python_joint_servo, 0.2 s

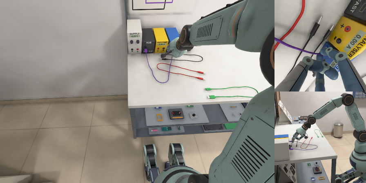R joints 4 8 103 -1 15 3, 610 -39 36, 64 -5 -77, 77 -7 64, 15, tips 0 28 100, 8 4 147, -9 4 147. Torso joints 79. Base. Camera 72 206 451, 55 -4 -84, -7 -100 0
arm.servo_j([0.062, 0.148, 1.802, -0.013, 0.270, 0.045])
arm.gripper.move(0.015)
arm.move_thumb(0.000, 0.028, 0.100)
arm.move_index(0.008, 0.004, 0.147)
arm.move_middle(-0.009, 0.004, 0.147)
torso.move(0.079)
base.move(0.000, 0.000, 0.000)

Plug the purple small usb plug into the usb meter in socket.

arm.servo_j([0.074, 0.160, 1.785, 0.065, 0.266, -0.050])
arm.gripper.move(0.020)
arm.move_thumb(0.000, 0.027, 0.099)
arm.move_index(-0.001, 0.013, 0.145)
arm.move_middle(-0.002, 0.013, 0.146)
